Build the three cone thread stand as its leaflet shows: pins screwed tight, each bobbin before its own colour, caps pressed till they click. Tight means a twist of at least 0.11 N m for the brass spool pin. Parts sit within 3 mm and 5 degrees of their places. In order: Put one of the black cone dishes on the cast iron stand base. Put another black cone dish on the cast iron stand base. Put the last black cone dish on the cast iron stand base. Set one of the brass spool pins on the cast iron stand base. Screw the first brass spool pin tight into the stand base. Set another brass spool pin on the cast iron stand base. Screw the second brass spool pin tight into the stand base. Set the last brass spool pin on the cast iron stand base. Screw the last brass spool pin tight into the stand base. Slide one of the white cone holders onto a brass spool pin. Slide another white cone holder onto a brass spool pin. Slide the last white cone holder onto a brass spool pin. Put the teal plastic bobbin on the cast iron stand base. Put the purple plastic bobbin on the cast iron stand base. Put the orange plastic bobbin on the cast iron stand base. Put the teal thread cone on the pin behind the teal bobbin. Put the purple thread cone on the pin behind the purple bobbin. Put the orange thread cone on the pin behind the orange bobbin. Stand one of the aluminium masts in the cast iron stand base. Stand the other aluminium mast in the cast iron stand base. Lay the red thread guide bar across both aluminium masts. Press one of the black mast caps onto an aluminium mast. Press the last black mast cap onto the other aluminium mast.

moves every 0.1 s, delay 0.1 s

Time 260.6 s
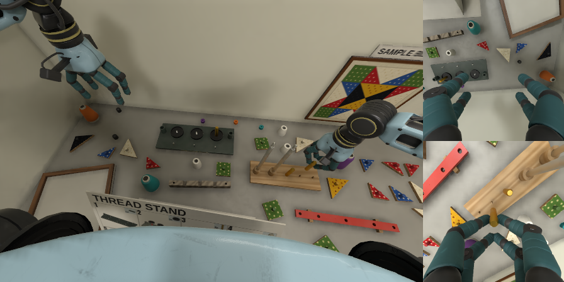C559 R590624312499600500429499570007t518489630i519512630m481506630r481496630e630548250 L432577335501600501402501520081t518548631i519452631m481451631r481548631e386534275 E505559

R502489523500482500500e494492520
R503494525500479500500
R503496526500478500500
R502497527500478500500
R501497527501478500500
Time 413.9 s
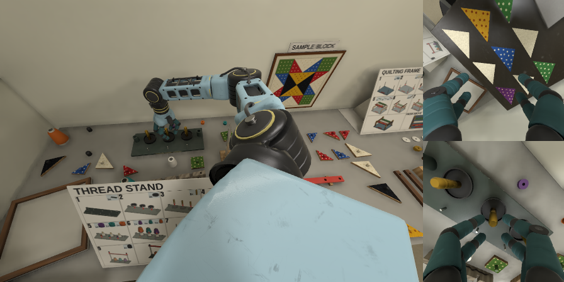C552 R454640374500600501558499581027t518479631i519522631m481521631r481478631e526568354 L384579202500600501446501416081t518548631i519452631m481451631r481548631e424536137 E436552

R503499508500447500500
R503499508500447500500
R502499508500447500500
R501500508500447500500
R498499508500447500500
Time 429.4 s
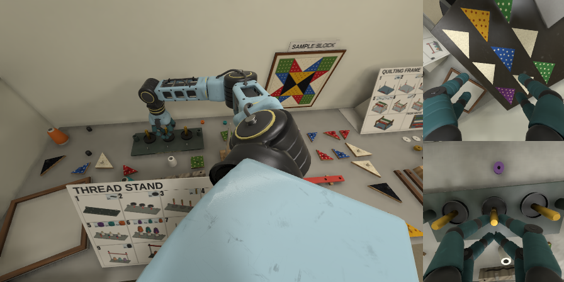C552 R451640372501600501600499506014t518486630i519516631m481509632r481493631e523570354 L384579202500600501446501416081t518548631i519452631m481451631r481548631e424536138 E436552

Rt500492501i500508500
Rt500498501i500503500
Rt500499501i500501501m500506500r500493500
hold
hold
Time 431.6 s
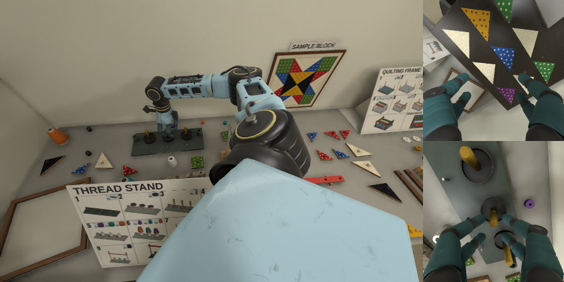C552 R454640376500600501505499600027t518479631i519522631m481522631r481478631e526567355 L384579202500600501446501416081t518548631i519452631m481451631r481548631e424536137 E436552

R498499508500447500500
R497499508500447500500
R496499507500447500500
R495499506500447501500
R495498505501447501500
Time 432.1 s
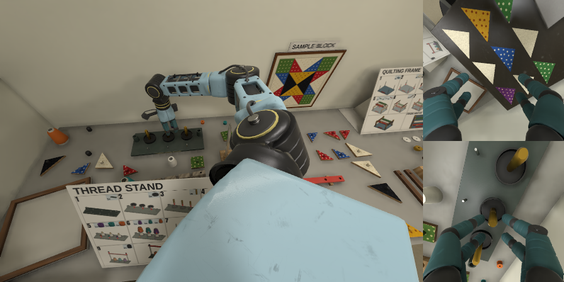C552 R453640379499600500439500579027t518479631i519522631m481522631r481478631e524567354 L384579202500600501446501416081t518548631i519452631m481451631r481548631e424536137 E436552

R494498504501447500500
R493498503501447500500
R493499502500447500500
R493499501500447500500e489499500
R493499500500446500500e489498500
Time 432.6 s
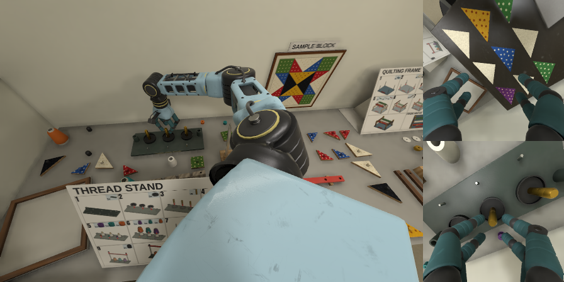C552 R450640380499600500402499520027t518479631i519522631m481522631r481478631e521568354 L384579202500600501446501416081t518548631i519452631m481451631r481548631e424536137 E436552

R493499499500446500500
R493499498500447500500
R493499497500447500500
R493499496501447500500
R494499494501447500500
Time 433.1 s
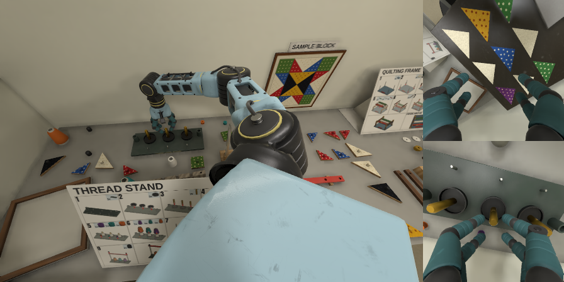C552 R447640380499600499413499451027t518479631i519522631m481522631r481478631e518568354 L384579202500600501446501416081t518548631i519452631m481451631r481548631e424536137 E436552

R495499493501447500500
R496499492500447500500
R497499491500447500500
R498500491500447500500
R499500490500447500500e499497501
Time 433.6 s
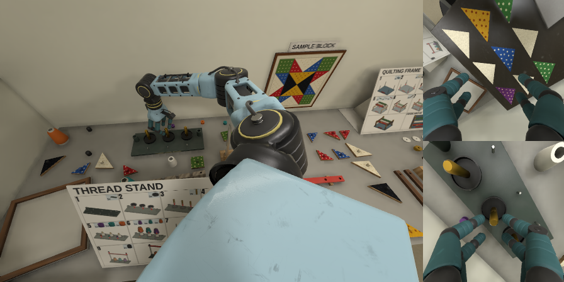C552 R446639377500600499466499406027t518479631i519522631m481522631r481478631e517568354 L384579202500600501446501416081t518548631i519452631m481451631r481548631e424536137 E436552

R500500490500447500500
R501499490500447500500
R503499491500447500500
R504499491500447500500
R505500492500450500500
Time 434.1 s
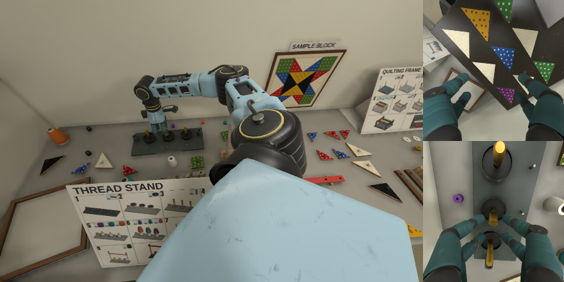C552 R446639374501600500536499407027t518479631i519522631m481522631r481478631e518567354 L384579202500600501446501416081t518548631i519452631m481451631r481548631e424536137 E436552

R504500493500454500500
R504500495500462500500
R504500496500470500500
R503499497500481500500
hold
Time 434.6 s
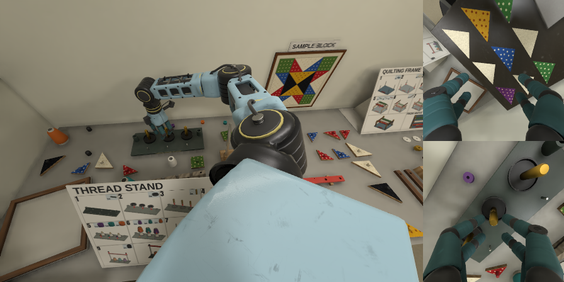C552 R448639372501600500580499439027t518479631i519522631m481522631r481478631e520566355 L384579202500600501446501416081t518548631i519452631m481451631r481548631e424536137 E436552

R501499499
hold
hold
hold
Rt500505500i500494500m500495500r500505500
R502500500
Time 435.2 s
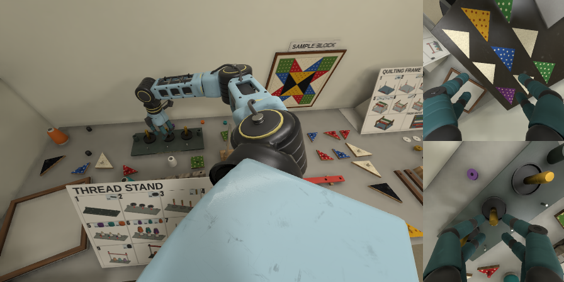C552 R448639372501600500583499444025t518480631i519521631m481521631r481479631e520566355 L384579202500600501446501416081t518548631i519452631m481451631r481548631e424536137 E436552

Rt500505500i500494500m500495500r500505500
Rt500505500i500494500m500495500r500505500
Rt500505500i500494500m500495500r500505500
Rt500505500i500494500m500495500r500505500
Rt501500500i500499499m500495500r500505500
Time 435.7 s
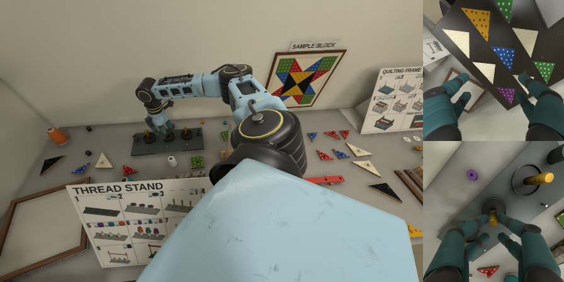C552 R448640372501600500583499444011t518486631i519513632m481513631r481486631e520566355 L384579202500600501446501416081t518548631i519452631m481451631r481548631e424536137 E436552

Rm500495500r500505500
Rm500495500r500505500
Rm500495500r500505500
Rm500495500r500505500
Rt500506498i500491497m500493497r500507497
Rt500516492i500476488m500479487r500521487
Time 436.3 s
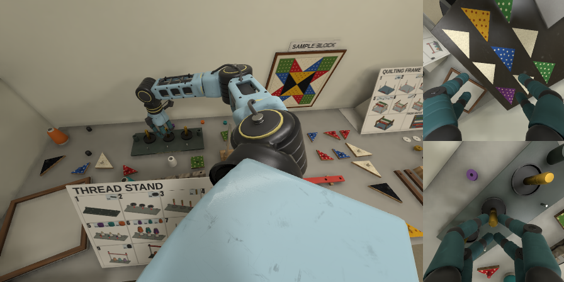C552 R448640372501600500583499444011t519486631i519513631m481507631r481493631e520566355 L384579202500600501446501416081t518548631i519452631m481451631r481548631e424536137 E436552

Rt500524486i500465477m500468475r500532475
Rt500525485i500463474m500466473r500534473
Rr500533474
Rt499524487
hold
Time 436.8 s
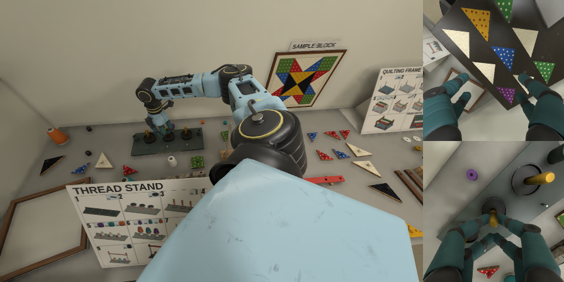C552 R448640372501600500583499444007t519489630i519512630m481505630r481495630e520566354 L384579202500600501446501416081t518548631i519452631m481451631r481548631e424536137 E436552

hold
R502498499
R502497499
hold
hold
R501497499500504500500
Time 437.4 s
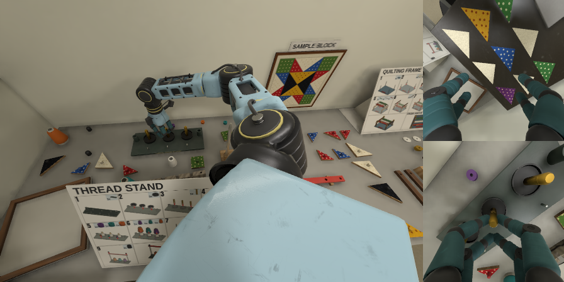C552 R449640372501600500583499444007t518488630i519511630m481505630r481495630e521566354 L385579202500600501446501416081t518548631i519452631m481451631r481548631e425536137 E436552

R500497500500509500500
R499497501500515500500
R498497501501521500500
R498497502501524500500
R498497503501526500500e494498499
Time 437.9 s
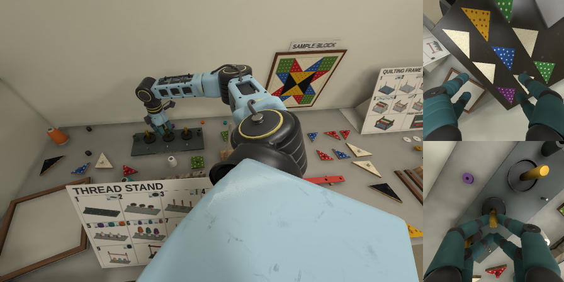C552 R448640372501600499570499429007t518488630i519511630m481505630r481495630e520567354 L385579202500600501446500416081t518548631i519452631m481451631r481548631e424536137 E436552

R498497503500526500500
R498498503500527500500
R498498503500527500500
R499497503501527500500
R499497503501526500500
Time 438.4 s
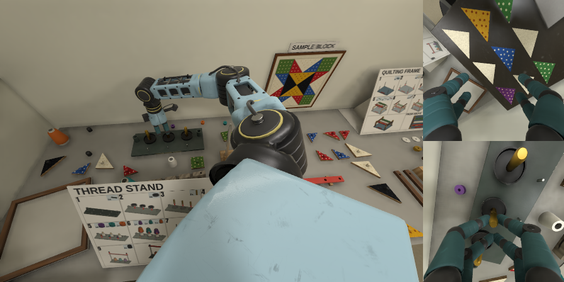C552 R447641373501600499541499409007t518489630i519512630m481505630r481495630e518568354 L384580202500600501446501416081t518548631i519452631m481451631r481548631e424536137 E436552

R499497503501526500500
R499497503500526500500
R500497504500526500500
R500497504500526500500t501523487i499463474
R501497504501526500500
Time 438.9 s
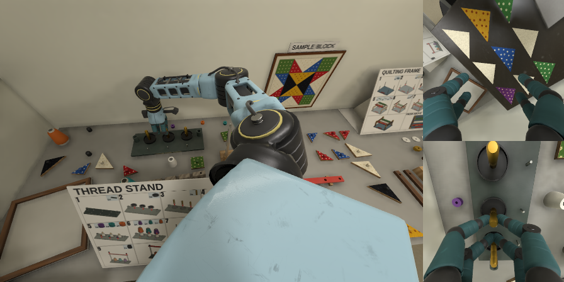C552 R446641375500600499507499400007t518489630i519512631m481505630r481495630e517568354 L384580202500600501446500416081t518548631i519452631m481451631r481548631e424536137 E436552

R501497504501527500500i499463474
R502497504501527500500i499463474
R502498504500526500500i499463474
R502498504500526500500i499463474
R502498504500526499500i499463474
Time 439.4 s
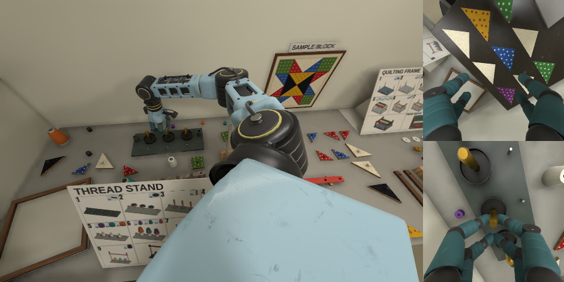C552 R446641376499600499472499404007t519489630i519512631m481505630r481495630e517569354 L384580202500600501446501416081t518548631i519452631m481451631r481548631e424536137 E436552

R502497504500526499500i499463474
R503497504500526500500i499463473
R503497504500526500500i499463473e499497501
R504497503500527500500i499463473
R504497503500527500500i499463473
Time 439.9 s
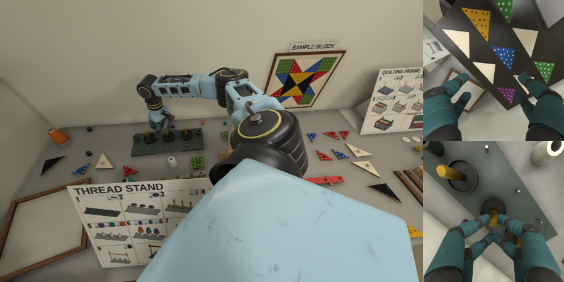C552 R446640378499600499440499420007t519489630i519511630m481505630r481495630e517568354 L384579202500600501446501416081t518548631i519452631m481451631r481548631e424536137 E436552

R504498503500527500500i499463473
R504497503500526500500i499463473
R504497502500526500500i499463473
R504497502500526499500i499463473
R505498502500526499500i499463473
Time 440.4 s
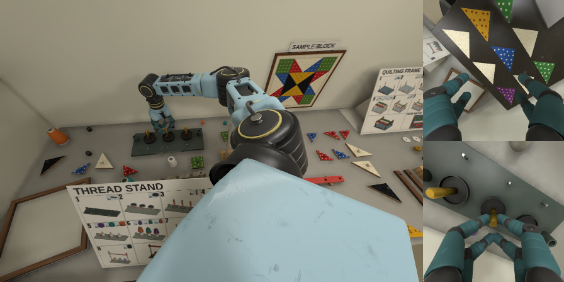C552 R447640379499600499416499446007t519489630i519511630m481505630r481495630e518568354 L384579202500600501446501416081t518548631i519452631m481451631r481548631e424536137 E436552

R505498502500526500500i499463473
R505498501500526500500i499463473
R506498501500527500500i499463473
R506498501500527500500i499463473
R506498500500527500500i499463473
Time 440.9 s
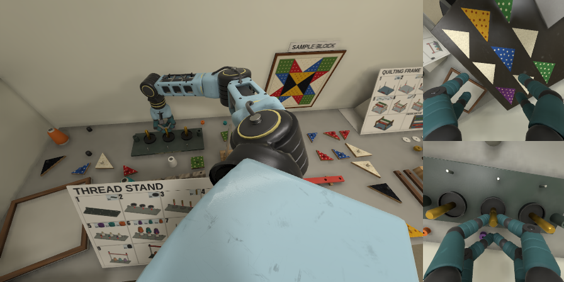C552 R448640380499600500402499479007t519489630i519511630m481505630r481495630e520568354 L384579202500600501446501416081t518548631i519452631m481451631r481548631e424536137 E436552

R506498500500526500500i499463473
R506498500499526500500i499463473
R505498500499525500500i499463473
R505498499499523500500i499463473
R504498499500519500500i499463473
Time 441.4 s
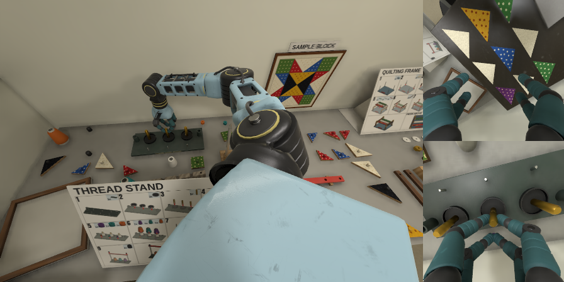C552 R450640380499600500401499513007t519488630i519511630m481505630r481495630e521568354 L384579202500600501446501416081t518548631i519452631m481451631r481548631e424536137 E436552

R504498499500514500500i499463473
R503498500500509500500i499463473
Ri499463473
hold
hold
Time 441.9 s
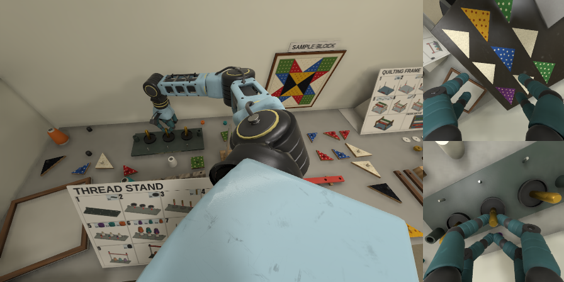C552 R451640380499600500404499526007t519489630i519511630m481505630r481495630e522568354 L384579202500600501446501416081t518548631i519452631m481451631r481548631e424536137 E436552

hold
R502498500500504500500
R502498499500508500500e499496501
R503498499500515500500
R504498498500520500500
R504498498500524500500
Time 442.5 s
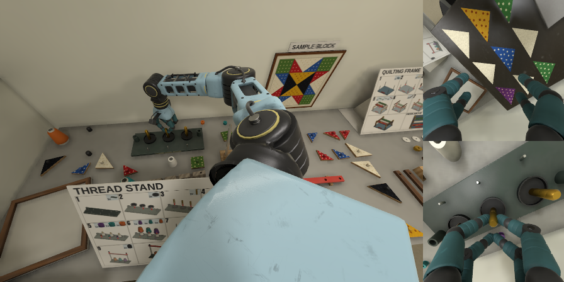C552 R451640380499600500407499536007t519488630i519511630m481505630r481495630e522567354 L384579202500600501446501416081t518548631i519452631m481451631r481548631e424536137 E436552

R504498498500525500500
R504498497500526500500
R504498497500526500500
R504498497500527500500
R503498496499527501500
